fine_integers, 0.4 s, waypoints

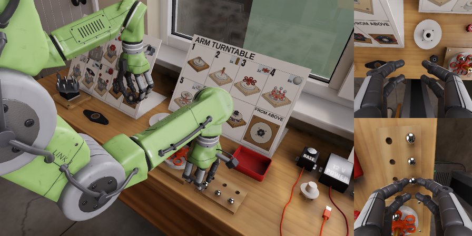R 399 -215 814, 0 0 -100, -100 -6 0, 15, tips 19 -16 147, 18 15 147, -18 12 146, -18 -12 146. L 448 102 927, 0 0 -100, 9 -100 0, 35, tips 19 26 147, 18 -26 147, -18 -26 147, -18 25 147. Base. Camera -8 -455 1389, 61 50 -62, 66 -75 4
39909,-21465,81386,-22846,21534,31,1520,1852,-1586,14660,1842,1534,14703,-1842,1201,14572,-1842,-1210,14571,44815,10153,92657,-31354,-1434,25,3516,1871,2555,14677,1842,-2561,14666,-1842,-2566,14675,-1842,2547,14687,0,0,0

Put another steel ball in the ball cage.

40027,-21052,84330,-22843,21537,27,35,1852,-1325,14569,1842,1170,14614,-1842,1185,14575,-1842,-1196,14574,44809,10149,92658,-31352,-1434,23,3524,1872,2562,14676,1842,-2570,14660,-1842,-2574,14670,-1842,2587,14681,1,0,0
